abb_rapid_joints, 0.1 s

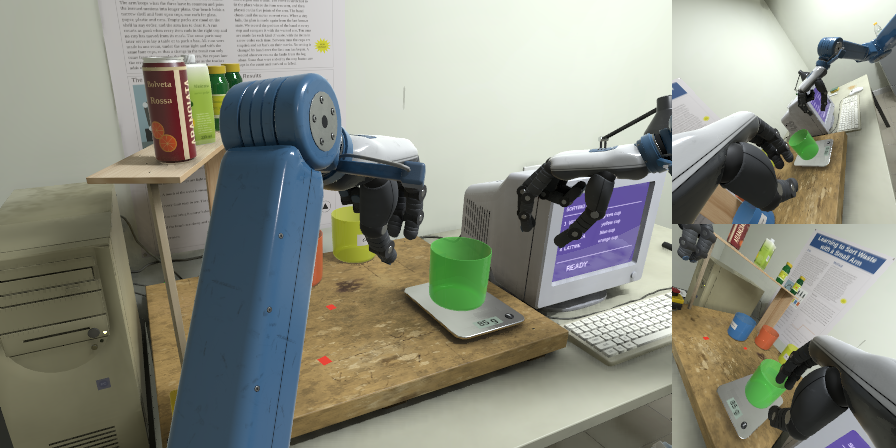R joints 50 47 -44 134 43 -74 40, 643 -94 223, 26 18 -95, 82 47 32, 40, tips 22 36 176, 33 97 178, 9 97 178, -14 57 94, -31 56 84. L joints 22 44 14 133 87 -88 -8, 554 279 303, 23 -31 -92, -56 73 -39, 27, tips 21 -42 176, 34 -91 178, 8 -91 178, -14 -57 93, -31 -55 84. Torso joints 306. Camera 51 577 542, 86 -37 -35, -39 -92 -1
T_ROB_R: MoveAbsJ [49.6,46.9,-44.4,134.4,43.4,-73.7,40.3], vmax, fine, tool0;
T_ROB_R: g_MoveTo 40.2;
T_ROB_R: Set_thumb [21.6,35.7,176.1];
T_ROB_R: Set_index [33.4,97.0,178.0];
T_ROB_R: Set_middle [9.2,97.4,177.7];
T_ROB_R: Set_ring [-14.0,57.2,93.9];
T_ROB_R: Set_little [-30.7,56.0,84.2];
T_ROB_L: MoveAbsJ [21.7,43.6,14.1,132.8,87.3,-87.5,-7.9], vmax, fine, tool0;
T_ROB_L: g_MoveTo 27.0;
T_ROB_L: Set_thumb [21.0,-42.3,176.4];
T_ROB_L: Set_index [33.8,-90.6,177.7];
T_ROB_L: Set_middle [8.5,-90.7,177.7];
T_ROB_L: Set_ring [-14.0,-57.4,93.2];
T_ROB_L: Set_little [-30.5,-55.4,84.4];
Set_torso [305.6];

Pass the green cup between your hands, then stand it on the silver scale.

T_ROB_R: MoveAbsJ [49.0,49.0,-43.3,137.4,45.3,-74.7,41.3], vmax, fine, tool0;
T_ROB_R: Set_thumb [21.3,36.1,176.1];
T_ROB_R: Set_middle [8.8,97.4,177.7];
T_ROB_R: Set_ring [-14.1,57.3,93.7];
T_ROB_R: Set_little [-30.2,56.1,84.0];
T_ROB_L: MoveAbsJ [21.8,43.6,13.9,132.8,87.2,-87.5,-8.0], vmax, fine, tool0;
T_ROB_L: g_MoveTo 27.1;
T_ROB_L: Set_thumb [21.0,-42.4,176.4];
T_ROB_L: Set_index [33.8,-90.5,177.7];
T_ROB_L: Set_middle [8.5,-90.6,177.8];
T_ROB_L: Set_ring [-14.1,-57.5,92.7];
T_ROB_L: Set_little [-29.6,-55.3,83.9];
